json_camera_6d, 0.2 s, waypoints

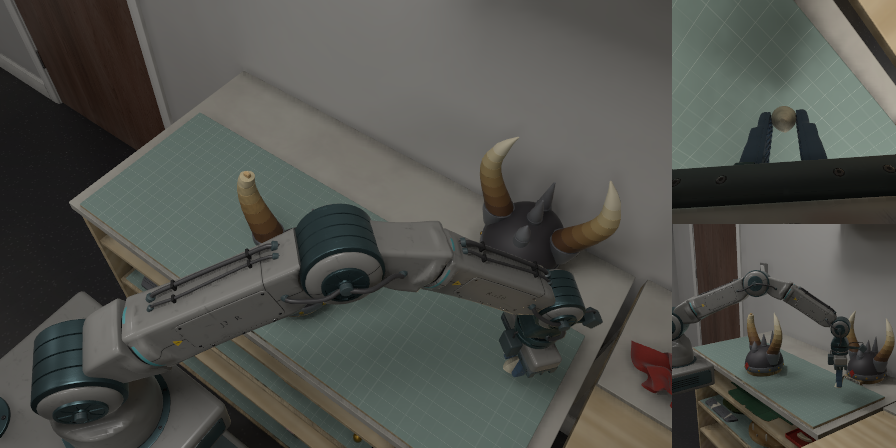R 314 242 1012, -1 60 80, 23 78 -58, 24. Base. Camera 1042, 2 -60 -80
{"arm": {"position": [0.314, 0.242, 1.012], "rotation": [0.974, -0.179, 0.141, 0.228, 0.780, -0.582], "gripper": 0.024}, "base": [0.000, 0.000, 0.000]}

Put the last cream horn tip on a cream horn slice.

{"arm": {"position": [0.281, 0.200, 0.989], "rotation": [0.988, -0.118, 0.102, 0.155, 0.792, -0.591], "gripper": 0.014}, "base": [0.000, 0.000, 0.001]}
